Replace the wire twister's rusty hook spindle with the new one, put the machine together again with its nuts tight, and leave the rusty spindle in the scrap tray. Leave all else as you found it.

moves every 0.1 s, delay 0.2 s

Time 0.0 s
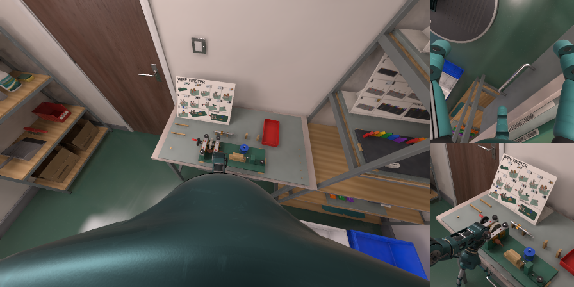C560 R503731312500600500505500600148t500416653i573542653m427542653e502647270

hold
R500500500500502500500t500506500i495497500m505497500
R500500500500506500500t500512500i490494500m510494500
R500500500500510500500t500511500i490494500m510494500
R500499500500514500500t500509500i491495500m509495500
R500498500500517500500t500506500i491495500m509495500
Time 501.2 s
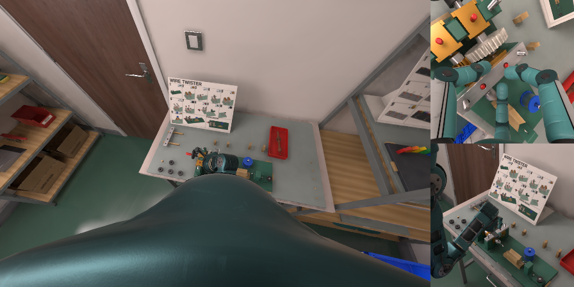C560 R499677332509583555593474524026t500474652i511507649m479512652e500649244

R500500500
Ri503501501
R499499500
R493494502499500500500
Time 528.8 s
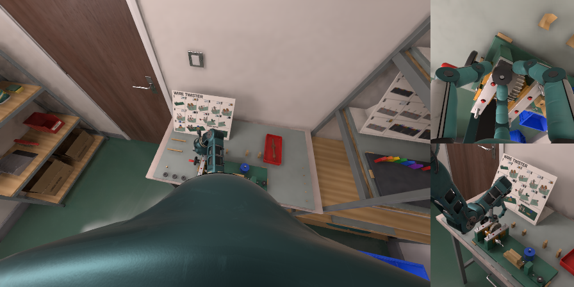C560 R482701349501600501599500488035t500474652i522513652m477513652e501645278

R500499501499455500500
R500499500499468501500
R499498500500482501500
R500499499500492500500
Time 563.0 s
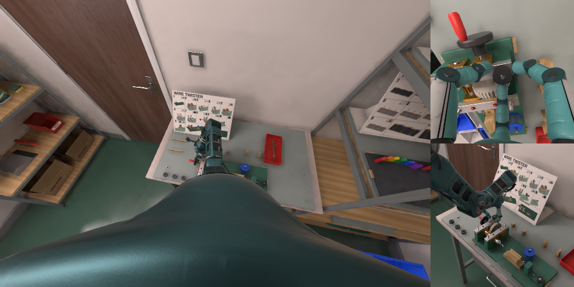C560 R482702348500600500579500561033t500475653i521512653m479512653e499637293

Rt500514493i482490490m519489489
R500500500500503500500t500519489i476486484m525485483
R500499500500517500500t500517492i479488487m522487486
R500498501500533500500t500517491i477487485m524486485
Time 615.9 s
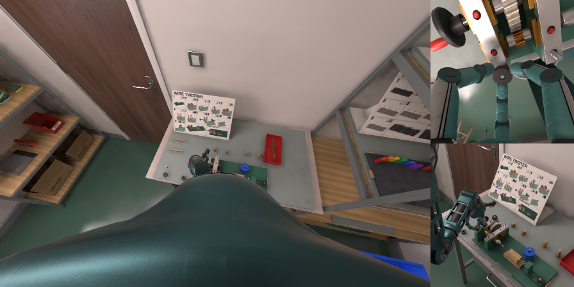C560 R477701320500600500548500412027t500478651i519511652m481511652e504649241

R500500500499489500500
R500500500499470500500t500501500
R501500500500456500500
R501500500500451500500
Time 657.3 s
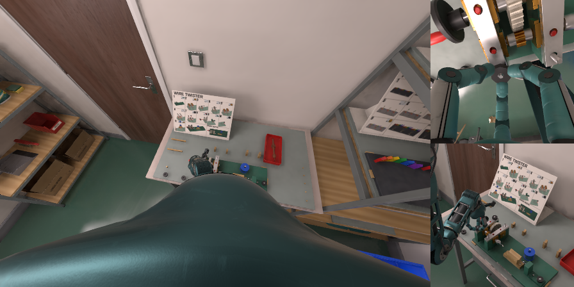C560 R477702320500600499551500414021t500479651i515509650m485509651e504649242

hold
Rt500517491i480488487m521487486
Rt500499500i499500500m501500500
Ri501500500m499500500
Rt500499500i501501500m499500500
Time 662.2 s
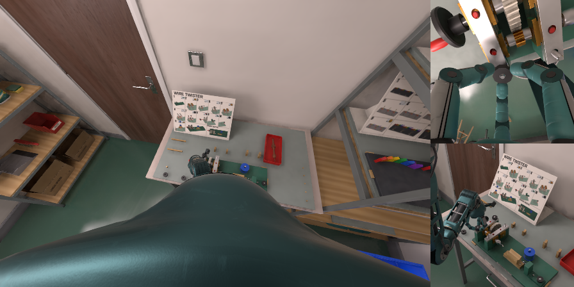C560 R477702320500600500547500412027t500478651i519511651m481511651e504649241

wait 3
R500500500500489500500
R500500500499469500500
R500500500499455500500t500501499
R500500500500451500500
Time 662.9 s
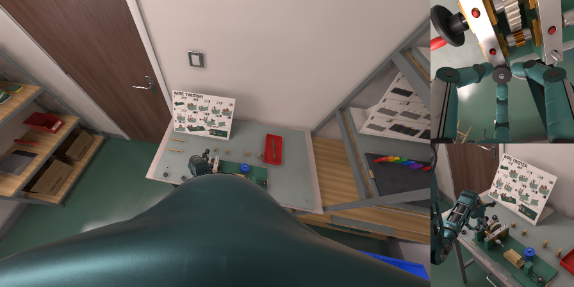C560 R477702320500600500553500415029t500477651i520512650m481511650e504649241

R500500501501451501500t500501500
R500500501500451501500
R501500501500450500500
R501500501500450500500
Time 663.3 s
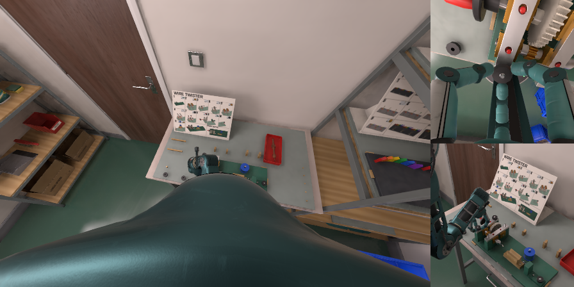C560 R477702320500600500595500469029t500477650i521512650m481511650e502649249

R500500500499459500500t500499500i500500501m499501501
R500500500499474500500
R500500500499488499500
R500500500499496499500t500498501i501501501m498501501
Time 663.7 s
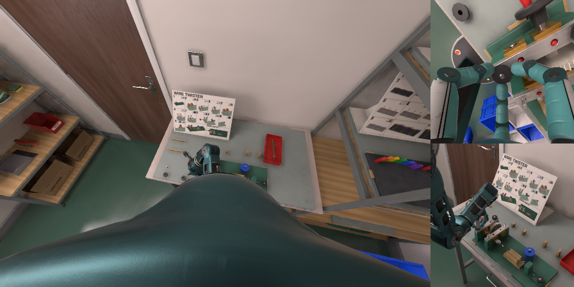C560 R477702320499600501593500537029t500478651i521512650m481511650e500649260

R500499500500499500500t500498501m498501501
Rt500497501i502501501m498501501
Rt500503501i497498501m502499501
Rt500503501m503498501
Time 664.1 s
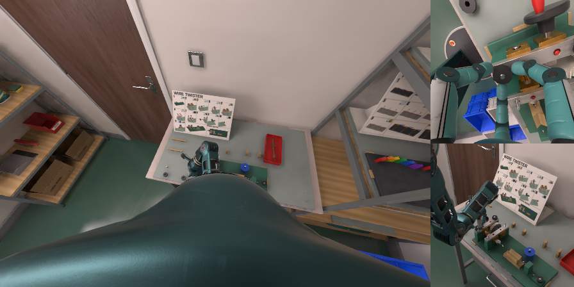C560 R477702320500600500588500548032t500476651i521512652m479512652e500648263

Rt500504500i496498500m504498500
Rt500502500m502499500
Rt500511495i486492492m513492493
Rt500517492i478487487m520488488
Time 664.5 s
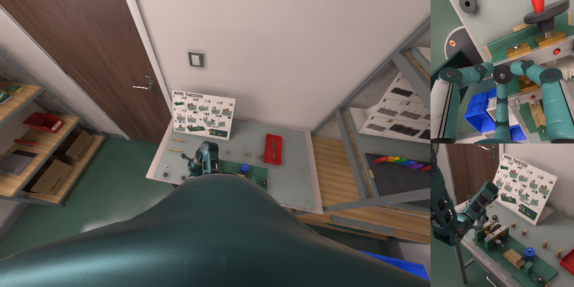C560 R477702320500600500588500547028t500478652i519511653m481511653e500648263

R501500500500510500500m520488488
R501500500500526500500t500518491i476486485m523487486
R501499499500538500500t500521489i473484482m526485482
R501499499500542500500t500524486i470483478m530483478
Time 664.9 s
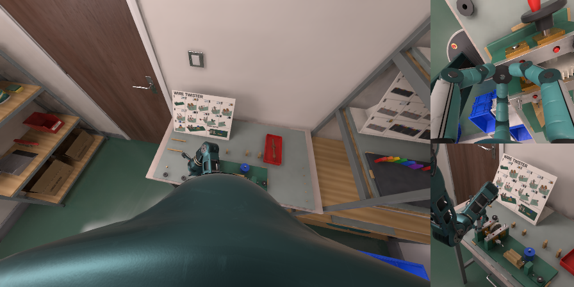C560 R477702320500600500593500538023t500480651i517510651m483510651e500649262

R501499499500542500500t500527484i467481475m533481475
R501499499500543500500t500529482i465480471m535480471
R501499499501543500500
R501499498501542500500i465480472
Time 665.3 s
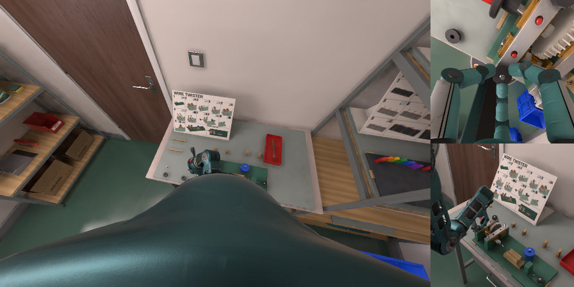C560 R477702320500600499597500478022t500481651i516509651m483510651e501649252

R500499498501542500500
R500499498500543500500i464480471m536479470
R500498499500533500500
R500498499501516500500
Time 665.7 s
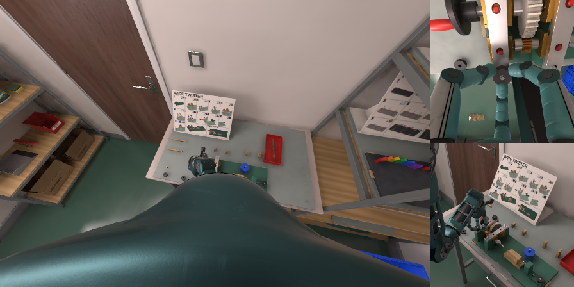C560 R477702320500600500566500424021t500481651i516509651m483510651e503649243

hold
hold
Rt500522488i471484480m529483480
Rt500508497i489494495m511494495
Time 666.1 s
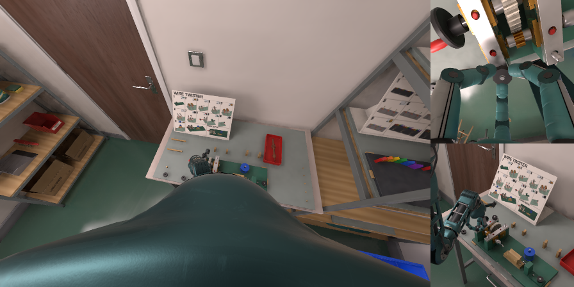C560 R477702320500600500547500412021t500481651i516509651m483510651e504649241

Rt500499500i500500501m500500501
Rt500499500i501500500m499500500
Rt500499499i501501499m499501499
Rt500499499i501501499m499501499
Rt500498499i502501499m498501499
hold
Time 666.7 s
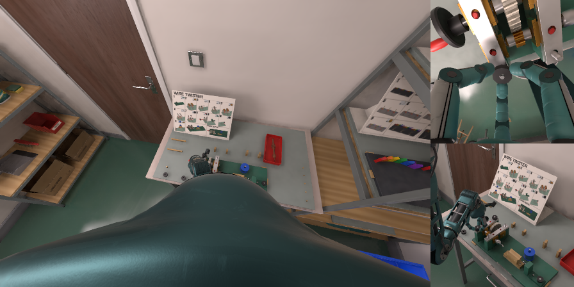C560 R477702320500600500547500412027t500478651i519511652m481511652e504649241

hold
Rt500498501i502501501m498501501
R500500500500497500500t500498501i502501501m498501501
R500501499499480500500t500497501i502501501m498501501
R500501499499461500500t500498501i502501501
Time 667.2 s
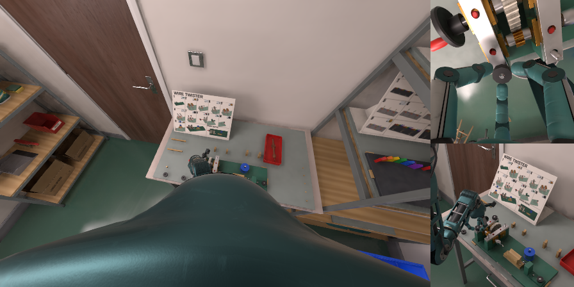C560 R477702320500600500548500412032t500476651i521512652m479512651e504649241

R500500501500452500500
R500500501501450500500m499501500
R500500502500450500500
R501500502500450500500
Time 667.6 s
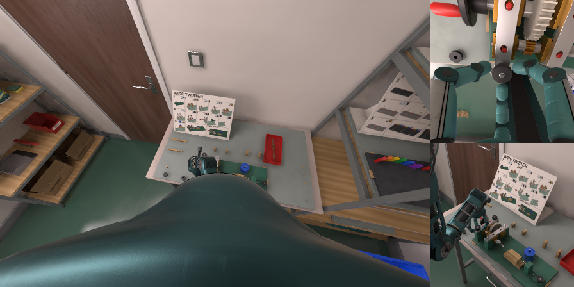C560 R477702320500600500587500451036t500473652i523513653m478513652e502649245

R501500501500451500500
R500500501499453500500
R500500501499466500500
R500500500499482500500
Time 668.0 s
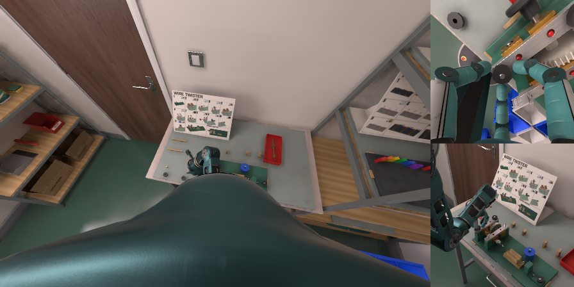C560 R477702320500600501597500523037t500473652i523513653m477514652e501649256

R500500499499493500500
R500500500500498500500
hold
Rt500502500i497498499m502499500
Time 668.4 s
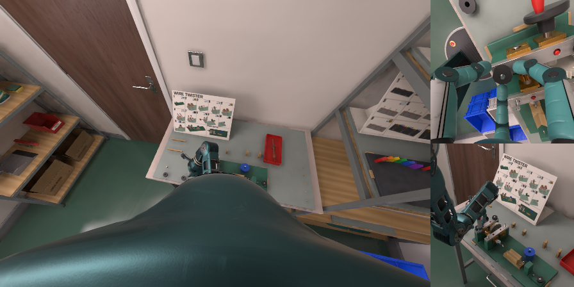C560 R477702320500600500588500547037t500473652i523513653m477514652e500648263

Rt500505500i495497499m503498500
hold
Rt500505500i496498500m504498500
Rt500504500i497498500
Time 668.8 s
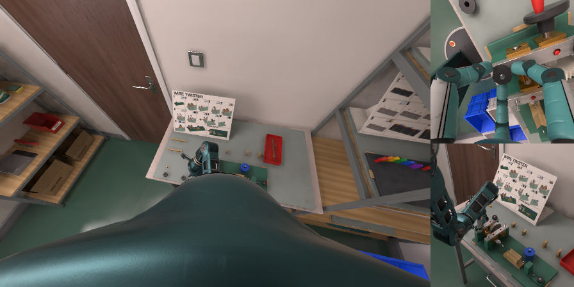C560 R477702320500600500588500547031t500476652i520511652m478512652e500648263

Rt500499500i501500500m504498500
Rt500506497i492495496m507496497
Rt500519490i477487486m521488487
R500500500500503500500t500524487i472484481m526485482
R501499500500517500500t500522488
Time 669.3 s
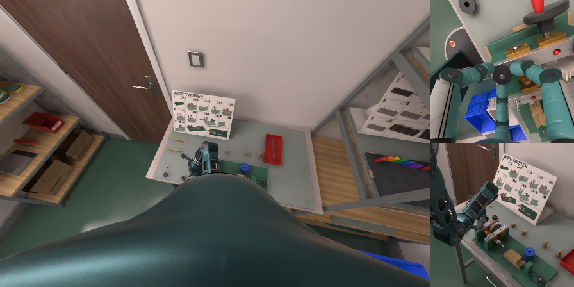C560 R477702320500600500588500547026t500478652i519511652m482510652e500648263

R501499499500533500500m526485483
R501498499500541500500t500523487i472483480m528484480
R501498499500542500500t500526485i468481476m532482476
R501499499500542500500t500529482i465480471m535480472
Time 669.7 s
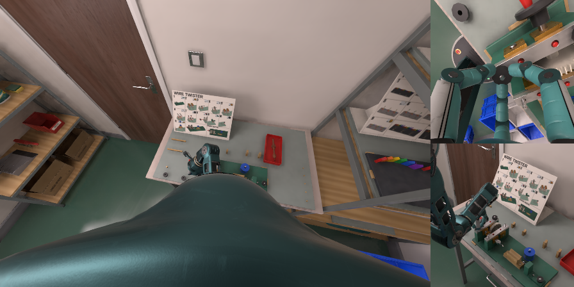C560 R477702320500600500597500524022t500481651i517510651m483510651e501649258

R500498499501542500500t500531481i464479470m536479470
R500498499501542500500t500530481
R501498498501543500500
R501498498500543500500t500529482i465480471m536479471
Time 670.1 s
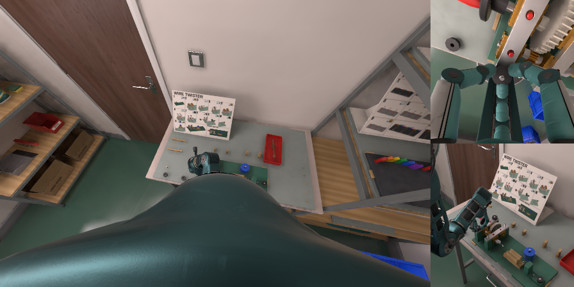C560 R477702320500600499593500463021t500482651i516509651m483510651e502649248

R500498498500539500500
R500498498501524500500
R500498498501509500500t500528483i465480473m535480472
hold
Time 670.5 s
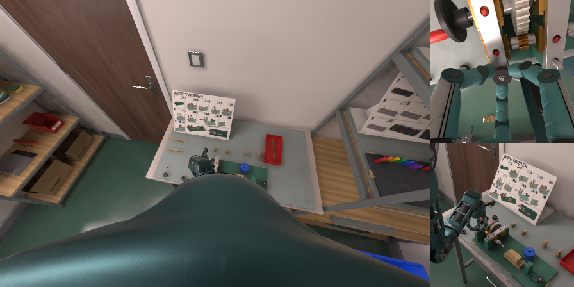C560 R477702320500600499554499416021t500482651i516509651m483510651e504649241

hold
Rt500522488i473484481m528484481
Rt500508497i490494495m510494495
Rt500499500i501500500m500500501
Rt500499500m499500500
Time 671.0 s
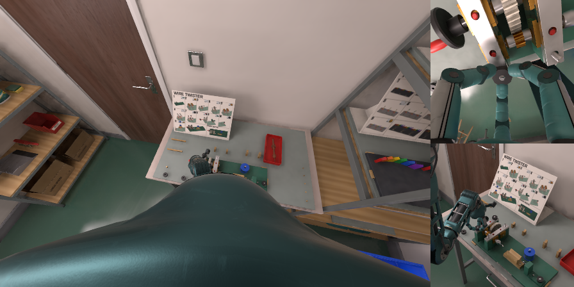C560 R477702320500600500548500412021t500481651i516509651m483510651e504649241

Rt500499499i501500499m499501499
Rt500499499i501500499m498501499
Rt500498499i502501499m497502499
Rm498501500
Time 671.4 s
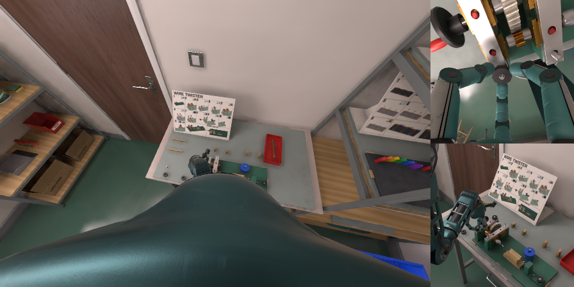C560 R477702320500600500548500412027t500478652i518511652m481511652e504649241

hold
hold
R500500501500497500500
R500500500500480500500
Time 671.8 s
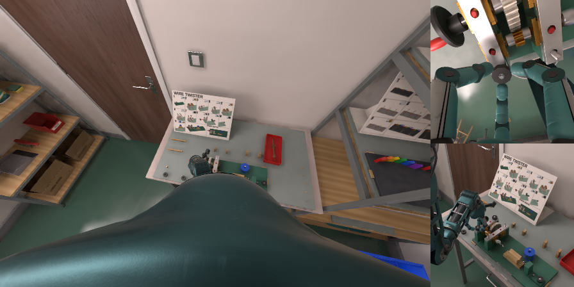C560 R477702320500600500548500412031t500476651i520512651m479512651e504649241

R500500500500461500500i501501500
R500500500500452500500t500499501i501501501
R500500500500451500500m499500501
R500500501500451500500t500498501i502501501m499501501
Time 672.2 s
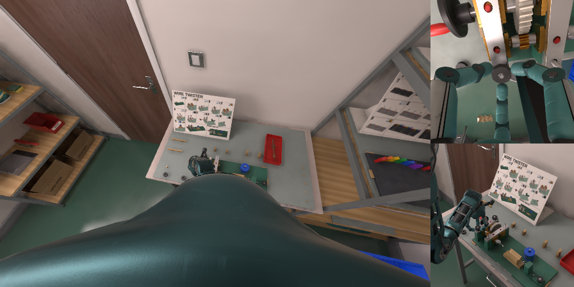C560 R477702320500600500571500430031t500476651i520512651m479512651e503649243

R500500501500450500500
R501500501500450500500m499501501
R501499501499453500500t500499500
R500499501499466500500
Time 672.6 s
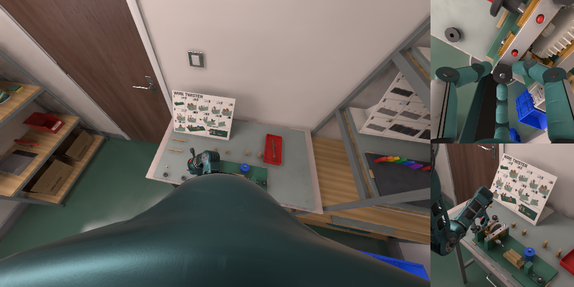C560 R477702319500600501600500496035t500474652i522513652m478513652e501649253

R499500501499482500500i501501501
R500501500499493500500
R500500500500498500500
hold
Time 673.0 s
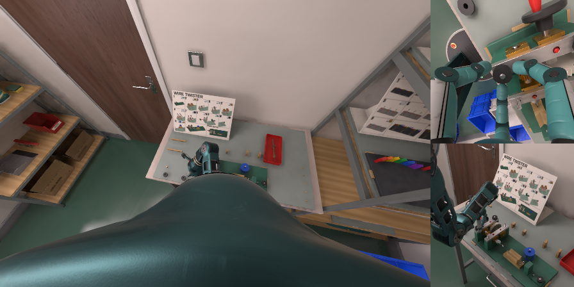C560 R477702320500600500589500546036t500473652i523513652m477513653e500648262

Rt500502501i497498500m503498500
Rt500507501i495497500m505497500
Rt500504500
Rt500506500i495497500m505497500
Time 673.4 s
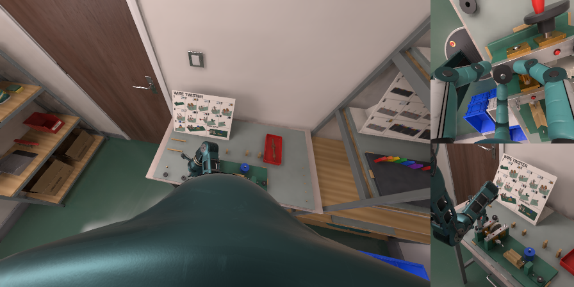C560 R477702320499600500588500547036t500474652i523513653m477513653e500648263

Rt500502499i498499499m502499499
Rt500512495i485491492m515492492
Rt500521489i474485483m525485483
Rt500525486i470483479m530483479
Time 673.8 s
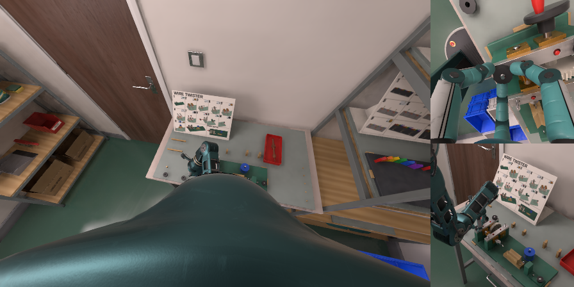C560 R477702320500600500588500547026t500479653i519511653m482511653e500648263

R501499500500502500500t500525486i470483478m530483478
R501499499500511500500t500525486i470483478m531482477
R501499499500520500500t500526484i468481475m533481474
R501499499500525500500t500530481i464480471m537479470
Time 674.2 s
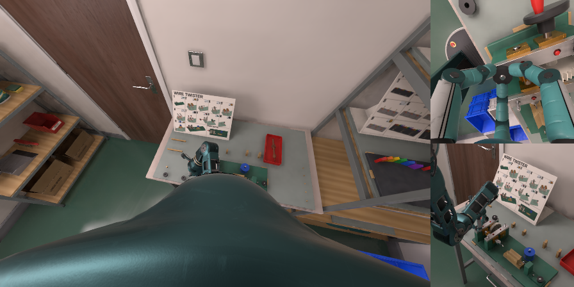C560 R477702320500600500590500544022t500482652i517510651m483510652e500648262

R501499499500525500500t500532479i462478467m539477466
R501499499500516500500t500532478i461478466m540477465
hold
hold
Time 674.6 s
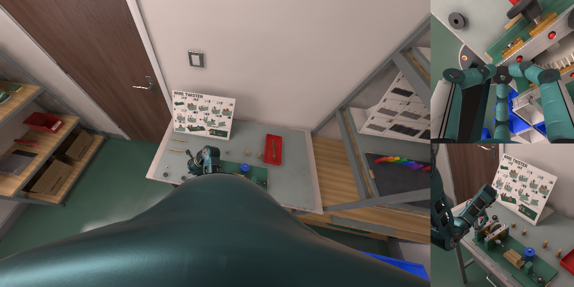C560 R477702320500600500599500512021t500482651i517510651m483510652e501649257

R501499499500511500500t500532478i461478465m541477463
R501499499500522500500
R501499499501527500500
R501499499501525500500
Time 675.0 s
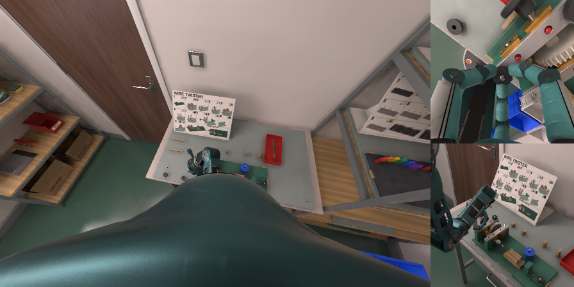C560 R477702320500600500600500500021t500482651i516509651m483510651e501649255

R501499499500516500500
hold
hold
R501499499500511500500
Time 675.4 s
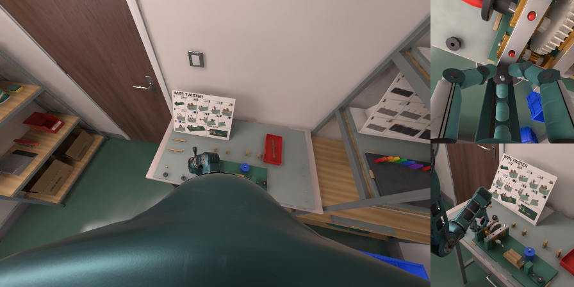C560 R477702320500600500596500471021t500482651i516509651m483510651e502649250

R502499499500522500500
R502499498501526500500i461479465
R501499498501525500500i461479466
R501498498500515500500i461479465
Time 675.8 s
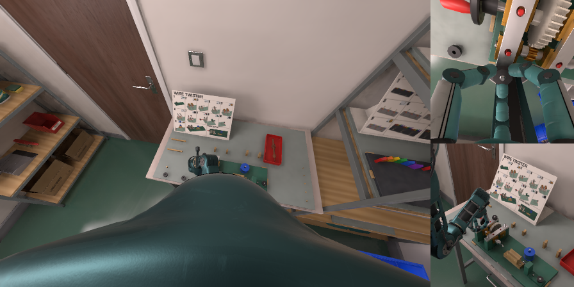C560 R477702320500600500588500452021t500482651i516509651m483510651e502649247

R501498498500506500500i461479465
Ri461479465
Ri461479466
R501499498500502500500i460479466
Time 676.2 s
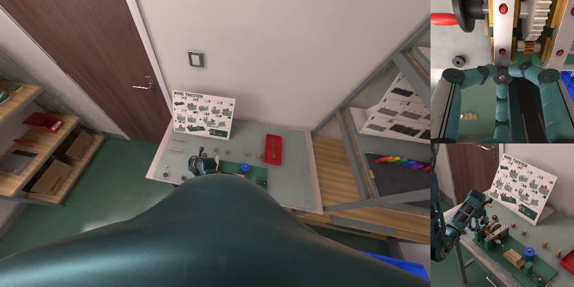C560 R477702320500600500577500437021t500482651i516509651m483510651e503649244

R501499498500511500500i460479466
R501499498500520500500i460479466
R501499498500525500500i460479466
R501499498500525500500i460480466m541477463
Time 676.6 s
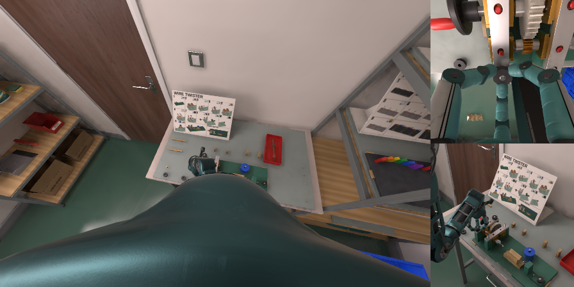C560 R477702320500600500570500429021t500482651i516509651m483510651e503649243

R500498498500516500500i460480466m541477463
Ri460480466m541477463
Ri460480466m541477463
Ri460480466m541477463
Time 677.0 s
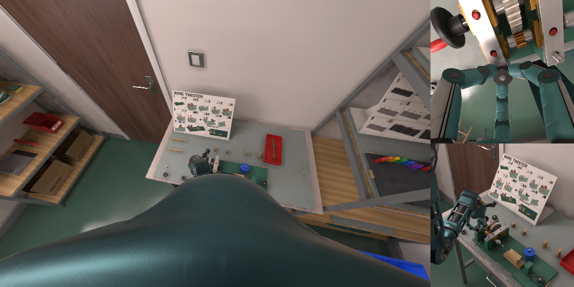C560 R477702320500600500548500412021t500482651i516509651m483510651e504649241

Rt500525485i468484477m534481475
Rt500509496i488494494m513493494
Rt500499500i500500501m500500501
Rt500499500i501500500m499500500
Rt500499499i501500499m499501499
R500500499t500499499i501501499m499501499
